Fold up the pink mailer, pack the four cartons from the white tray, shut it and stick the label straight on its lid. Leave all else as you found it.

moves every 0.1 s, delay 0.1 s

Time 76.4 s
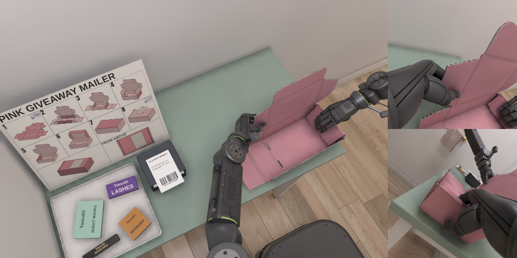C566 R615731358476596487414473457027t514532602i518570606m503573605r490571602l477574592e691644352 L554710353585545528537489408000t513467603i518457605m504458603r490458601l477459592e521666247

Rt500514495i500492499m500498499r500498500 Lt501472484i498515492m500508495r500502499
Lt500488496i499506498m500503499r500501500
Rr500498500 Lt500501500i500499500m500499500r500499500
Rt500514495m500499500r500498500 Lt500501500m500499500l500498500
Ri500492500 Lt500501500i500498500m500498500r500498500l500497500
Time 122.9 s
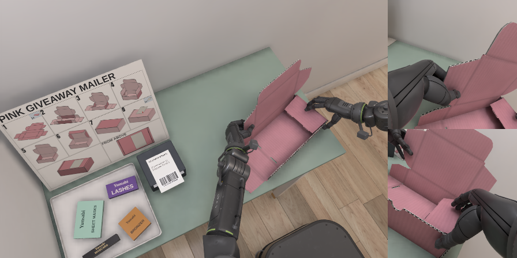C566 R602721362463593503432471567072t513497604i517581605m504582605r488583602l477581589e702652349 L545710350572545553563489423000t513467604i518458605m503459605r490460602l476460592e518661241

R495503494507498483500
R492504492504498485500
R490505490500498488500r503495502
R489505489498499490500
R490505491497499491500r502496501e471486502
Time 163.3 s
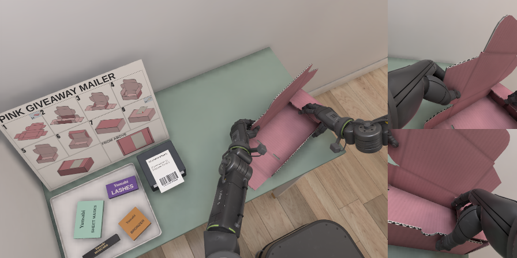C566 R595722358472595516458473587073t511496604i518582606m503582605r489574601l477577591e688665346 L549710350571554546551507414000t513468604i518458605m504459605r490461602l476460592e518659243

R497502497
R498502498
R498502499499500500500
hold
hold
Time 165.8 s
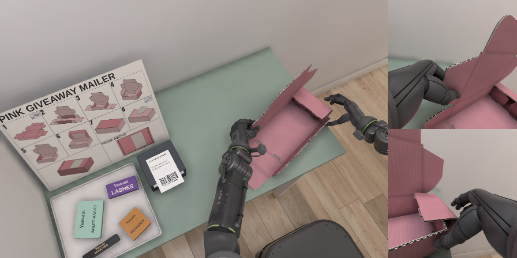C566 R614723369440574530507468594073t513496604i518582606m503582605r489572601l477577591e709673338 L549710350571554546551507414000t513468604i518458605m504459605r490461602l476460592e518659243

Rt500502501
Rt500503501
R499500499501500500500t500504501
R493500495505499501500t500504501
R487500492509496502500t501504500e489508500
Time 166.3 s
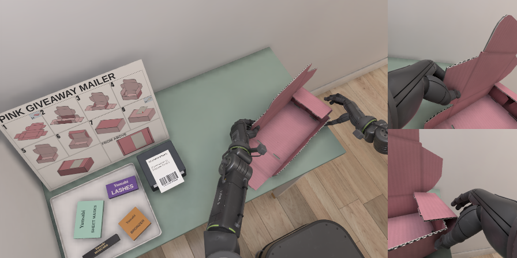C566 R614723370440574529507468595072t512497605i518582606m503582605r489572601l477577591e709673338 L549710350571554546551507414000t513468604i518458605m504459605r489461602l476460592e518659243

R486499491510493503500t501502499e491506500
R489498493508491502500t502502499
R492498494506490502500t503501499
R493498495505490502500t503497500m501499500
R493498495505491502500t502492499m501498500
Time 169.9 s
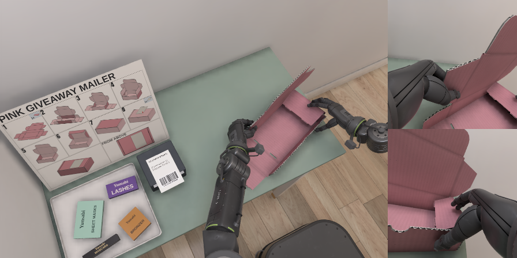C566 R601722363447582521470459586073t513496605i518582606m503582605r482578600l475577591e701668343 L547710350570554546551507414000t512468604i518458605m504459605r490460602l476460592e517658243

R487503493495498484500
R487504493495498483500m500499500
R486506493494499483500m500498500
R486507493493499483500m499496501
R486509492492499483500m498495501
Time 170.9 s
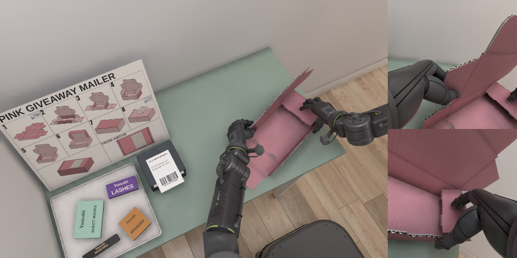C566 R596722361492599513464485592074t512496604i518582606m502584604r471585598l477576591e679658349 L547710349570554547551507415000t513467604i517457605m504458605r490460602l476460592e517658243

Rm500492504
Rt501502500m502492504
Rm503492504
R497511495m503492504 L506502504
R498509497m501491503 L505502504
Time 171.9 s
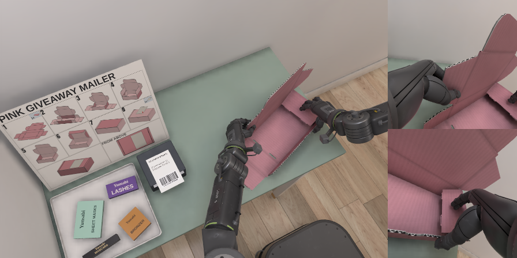C566 R597722361494599511463488592071t513497604i518581606m507580608r472585599l477577591e679657349 L546710350570554546551507414000t513467604i517458605m505459605r490461601l476460592e517657244

Rm491507495
Rt500501500m491507495
Rm492505497
Rm496502501
Rm502494505r508496502l500506497
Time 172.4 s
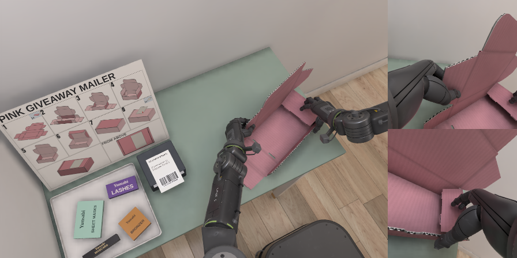C566 R597722361494599510463488592074t513497605i518581606m499586601r474586599l477577591e679657349 L546710351570554546551507414000t514467604i517458605m505459605r490461601l476460592e517657245

Rm506493505r495515493l500509496
Rm508493505r494515493l499506497
Rm508492504r502517493l498506497
Rr508518491l497508496
Rm501500501r509517490l497510494
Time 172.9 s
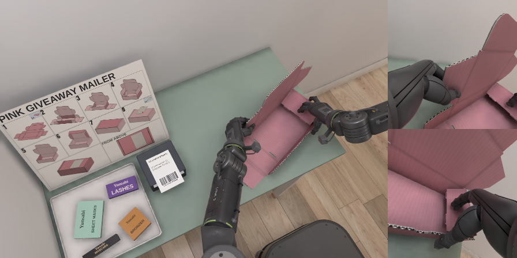C566 R595723360494599508461490591070t513497605i518581606m508578608r470604591l476585587e678657349 L546710351571554546551507414000t514467604i517457605m505459605r490461601l476460592e517657245

Rm495505498r506512491l497509494
Rm492508496r498502499l497507494
Rm492507496r495496504l498505496 Lt504463475m500511494r500502499
Rm491506495r495494505
Rm493505496r497495504
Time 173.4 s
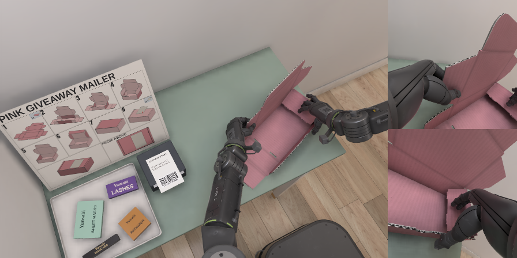C566 R596723360494600508460491591073t513496605i518581606m501584604r473615585l472596580e679657349 L546710351571554546551507414000t514467604i517457605m504459605r490461601l476460592e517657245

Rm498502499
Rm505499503
Rm508493505
Rm508493505 Lt503463476
R500497499m508492504
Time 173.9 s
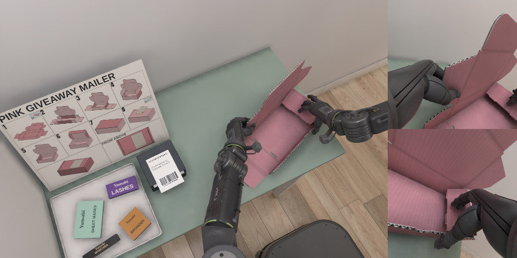C566 R596723360494600508460491591073t513496605i518581606m504582605r471613587l471597579e679657349 L546710351571554546551507414000t514467604i517457605m503459605r490461601l476460592e517657245

R500491497m505494503
R499488497m500498500
Rm496502498r507501502
R500496499m495504497r511501502
Rm495506497r510501502
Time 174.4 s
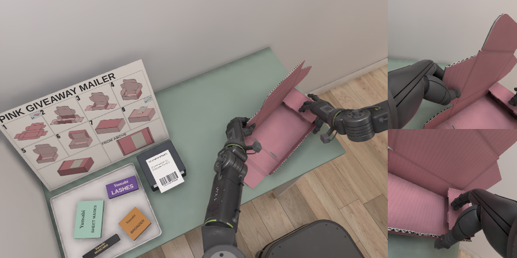C566 R595720360494600507460491591071t513497605i518581606m506578607r475614588l471597579e679656349 L546710351571554546551507414000t514467604i517457605m503459605r490461601l476460592e517657245

Rm498503499
hold
Rm501499500r507483510l505498502
Ri500497500m500497500r507475513l505493506
R501499499t500516501i499489501m500493500r505474510l504489508
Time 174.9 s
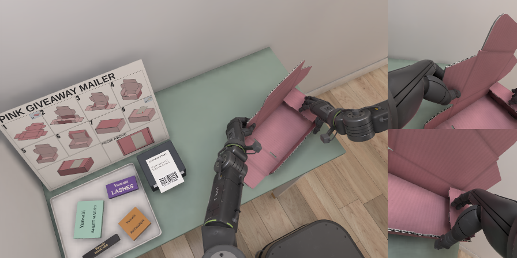C566 R595720360494600507460491591073t513496605i518581606m503582605r487605595l474597579e679656349 L546710351571554546551507414000t514467604i517457605m503459605r490461601l476460592e517657245

R500499499t501534500i499480501m500489500r501482504l502487508 Lt502463476
R500498499t502539497i499479500m500488500r500485501l501486507
Rt502523497i500488498m500490499r500490500
Rt503519491i500483495m500480498r500489500l500489503
Rt501507495i500484496m500478498r500487500l500487502
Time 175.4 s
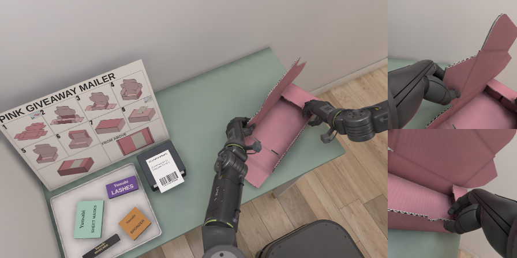C566 R595720359494600507460491591018t513531604i517557605m503566605r489576602l477578590e679656349 L546710351571554546551507414000t513467604i517457605m503459605r490461601l476460592e517657245

Rt500494500i500493500m500486500r500484500l500485501
Rt500488503i500501502r500483500l500484500
Rt500482504i501514502m500511502r500496500l500497500
Rt501477502i501519501m500515501r500507500l500507500
Rt502471500i500521500m500519500r500514500l500515500
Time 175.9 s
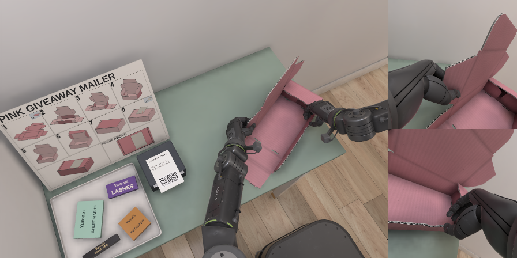C566 R595719359494600508460491591012t511526603i517551605m503552605r489557602l477559592e679655349 L546710351571554546551507414000t513467604i517457605m503459605r490461601l476460592e517657245

Rt502470498i500519500m500517500r500516500l500515499
Rt502474496i500516500m500517500r500516500l500513497
R501499499t500494500m500512500l500509497
Rt499505502 Lt501463476i498524486m502512493
Rt499509502l500504498
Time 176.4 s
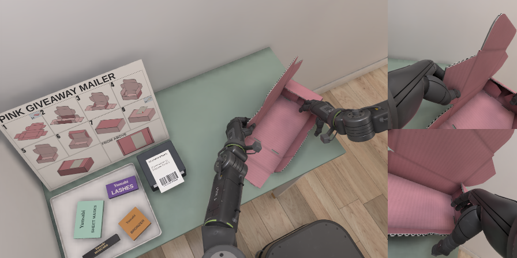C566 R595720359494600507460491591078t513490603i518580606m503580605r489581602l476580590e679656349 L546710352571554546551507414000t513467604i517457605m503459605r490461601l476460592e517657245

hold
Rl500501500
Ri500503500m500503500r500495500l500506497
hold
hold
hold
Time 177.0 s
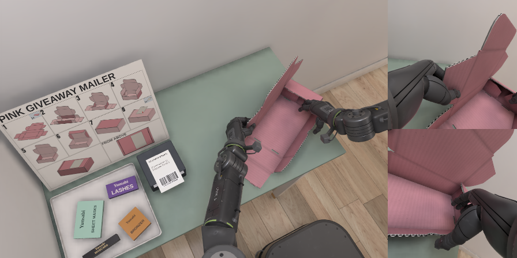C566 R595720359494600507460491591074t513497604i518584605m503584605r489578602l477586587e679656349 L546710352571554546551507414000t513467604i517457605m503459605r490461601l476460592e517657245

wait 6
R502505496499494503500
R503510492498489506500
R504514489497485509500 Lt500463476m502513492r500501499
R504515488496484509500l499500500e522506498
R506518490495485507500l499496502e520505498
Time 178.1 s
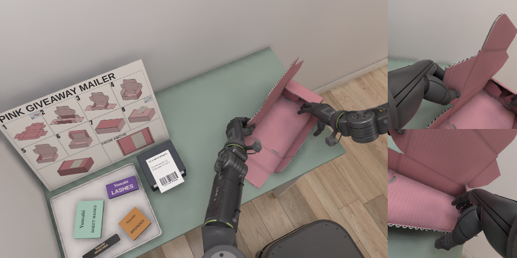C566 R595722357488599506452489587074t513497604i518584605m503584605r489577602l477590584e683657349 L546710351571554546551507414000t513467604i518457605m503459605r490460601l476460592e517657245

R509520492495486504500l499493505e518504498 Lm501512493
R511521493495488503500e518504498
R514522494494489502500
R516519495494492501500 Lm500511494
R515512494494494501500
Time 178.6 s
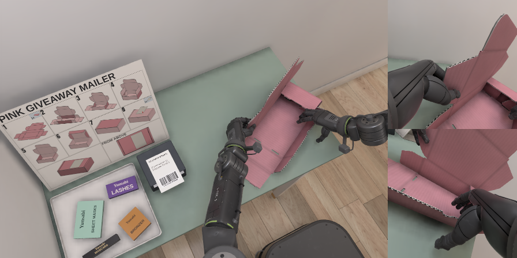C566 R598727352480598501435486574074t513497604i518584605m503584605r490577602l479593582e691659348 L546710351571554546551507414000t513467604i518457605m504459605r490460601l476460592e517657245

R510502490497498500500
R505500487
R502500486499503500500
R501500486
R501499486500504500500
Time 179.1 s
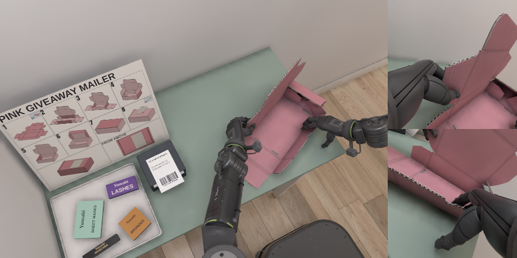C566 R602730349480598496432489573074t513497604i518584605m503584605r489577602l476585588e695660348 L546710352571554546551507414000t513467604i518457605m505458605r490460601l476460592e517657245

R500499487500504500500
R499499487500504500500
R499499487500504500500
R499500486500503500500
R499500485500503500500
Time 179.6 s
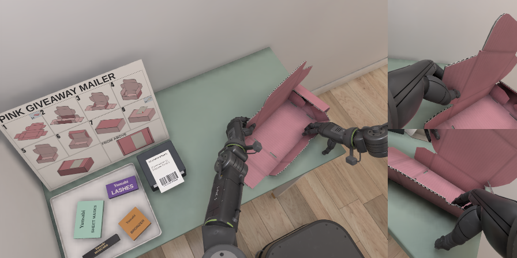C566 R601730343480598497437489577075t513497604i518584605m503584605r489577602l476584588e694663346 L546710352571554546551507414000t513467604i518457605m505458605r490460601l476460592e517657245

R499500486500503500500
R499500486500504500500e493505499
R499501484500504500500e491506498
R498500482500505500500e489508497
R497500482500505500500e489510496
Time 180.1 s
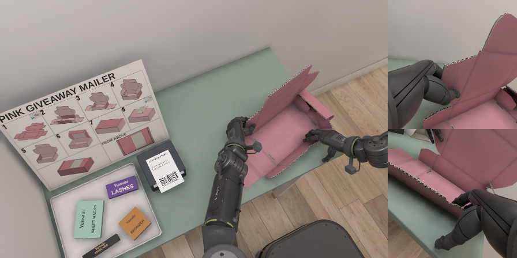C566 R601730337479598498441489580075t513497604i518584605m503584605r489577602l476584588e691666346 L546710352571554546551507414000t513467604i518457605m505458605r490459601l476460592e517657245

R496498486500504501500r501500499e490508497
R494492497502504504500e495503499
R493483509504504507500
R495477514506505510500
R498476514508505512500r499500501
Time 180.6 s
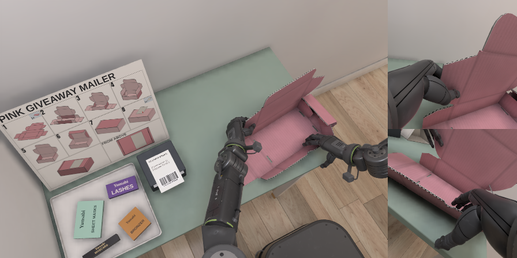C566 R598728333476597501447486583075t513497604i518584605m503584605r490577601l476584588e688669345 L546710352571554546551507414000t512467604i518457605m505458606r490459602l476460592e517657245

R501477512509506512500
R502479510508506512500
R502485506506504508500
hold
hold
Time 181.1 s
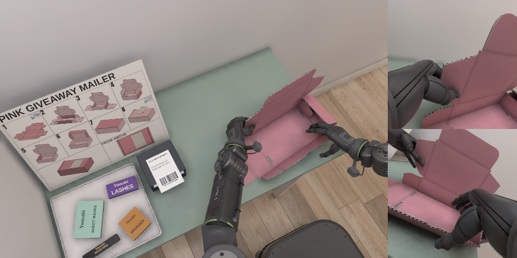C566 R598718339461591514458468585075t513497604i518584605m503584605r489577602l476584588e692669344 L546710352571554546551507414000t512467604i518457605m505458606r490459602l476460592e517657245

hold
R500500500500500501500
hold
hold
R508498503504504505500
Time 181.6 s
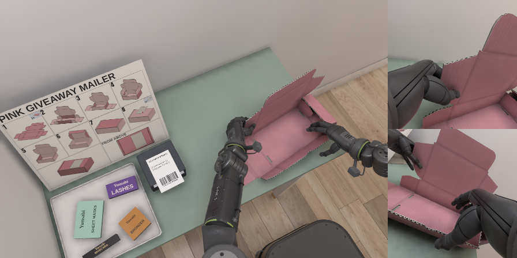C566 R597717339459590515458467585075t513497604i518584605m503584605r489577602l476584588e693670344 L546710352571554546551507414000t512467604i518457605m505458606r490459602l476460592e517657245

R516497506507509510500 Lt501464477i498525486m500512492
R522498508510512514500e524521484 L500502500
R524499509510512515500e526526478 Lm500513492
R524499510511512516500e527527475 Lm502515491
R524500510510513515500e524525475
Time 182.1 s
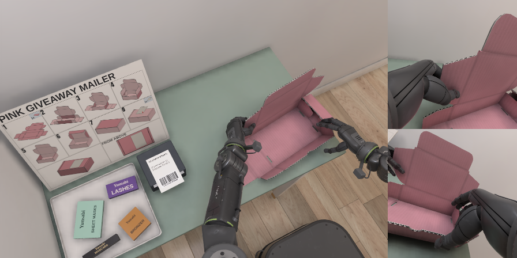C566 R604716343449580531476452585075t513497604i518584605m503584605r489577602l476584588e699675339 L546710352571554546551507414000t512467604i517457606m503458605r490459602l476460592e517657245

R521502510504513512500e518521477 Lm501514492
R516504510497514509500e513520478
R514505511492514506500e510520477
R513505511490515505500r500499499e509522475
R514505511490515505500e508522473
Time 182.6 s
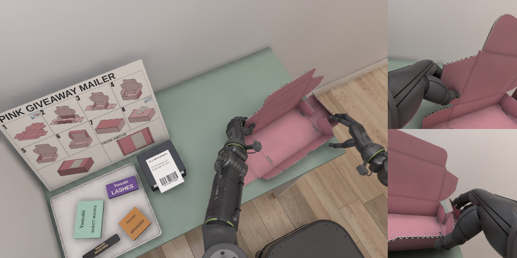C566 R612717348445572542501451587075t513497604i518584605m503584605r489577602l476584588e708685329 L546710352571554546551507414000t512467604i517457606m503458605r490459602l476460592e517657246

R513506511490514505500e505521473
R508507511492512505500e500518478
R503509511493510504500r500501501e495515484 Lm501514490
R500509512494509504500m500499500e492512488
R498509512495507504500e492510490
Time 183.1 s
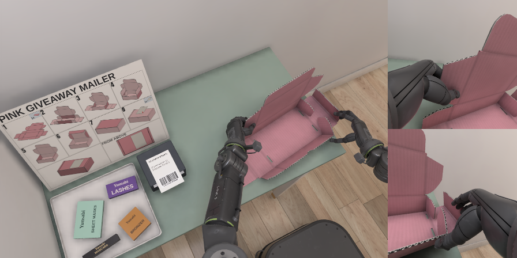C566 R616720353448574542521464591075t513497604i518584605m503584605r489577602l476584588e709693319 L546710352571554546551507414000t512467604i517457606m504458605r490459602l476460592e517657246

R496507510498503503500e494507492 Lm501513492
R494505507501499501500t500500501e496505494
R493503505503496500500e497504496
R492502504503495500500e498504496 Lm501515491
Rm500501500
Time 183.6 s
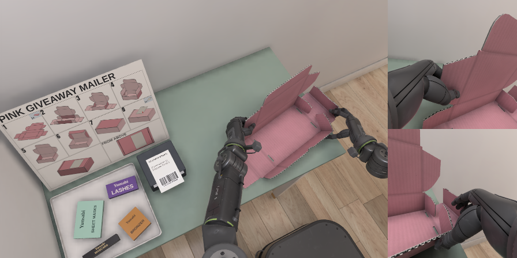C566 R613723357446573541523466591075t512496605i518584605m503584605r489577602l476584588e707696315 L546710352571554546551507414000t512467604i517457606m503458605r490459601l476460592e517657246

Rt501501500
R500500500t501502499 Lm500513492
R500500500t502504499
Rt502505499
Rt502503500
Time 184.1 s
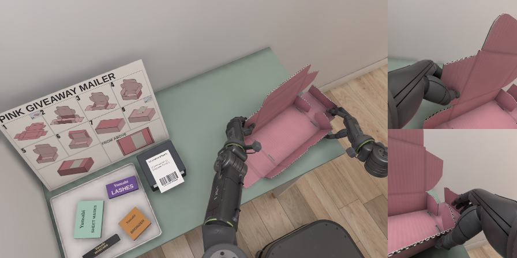C566 R612724358445573541521465591073t513499604i518584605m503584605r489577602l476584588e707697314 L546710352571554546551507414000t512467604i517457606m505458605r490459601l476460592e517657246

Rt500496500
Rt499491500
R499492498t499491500e499502497
R497482496t499499500e497505493
R493469493t500504501e492510488
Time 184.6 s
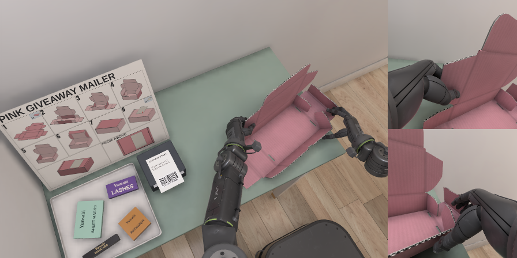C566 R612722357445573541521465591080t512492604i518584605m503584605r489577602l476584588e706697314 L546710352571554546551507414000t512467604i517457606m505458605r490459601l476460592e517657246

R491460492501499500500e487513485
R491465493501494498500t501505501e491511486
R493477497501487495500t501503500e500505491
R494488500501481493500t500501500e509496502
R495492501501479493500t500499500e514488514
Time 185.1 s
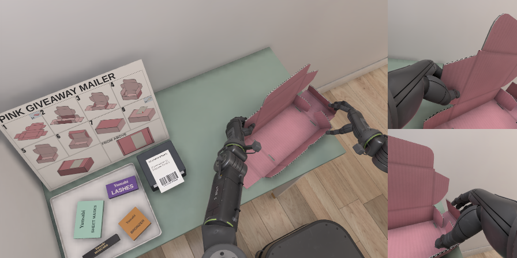C566 R608709355445575536511464593073t513498605i518584605m503584605r489577602l476584588e703701309 L546710352571554546551507414000t512467604i517457606m505458605r490459601l476460592e517657246

R495493502501478492500
R495493502501478492500
R495494502501478492500
R495494501501478492500
R496494502501478492500
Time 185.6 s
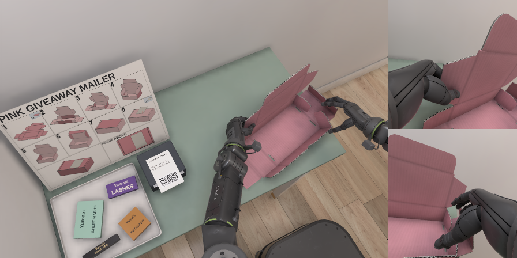C566 R605707355445582519476463590075t512497605i518584605m503584605r489577602l476584588e709694318 L546710352571554546551507414000t512467604i517457606m505458605r490459601l476460592e517657246

R496493502501478492500
R496493503501479492500
R495494502501479492500
R494494502500479492500
R494494502500478491500e498466527
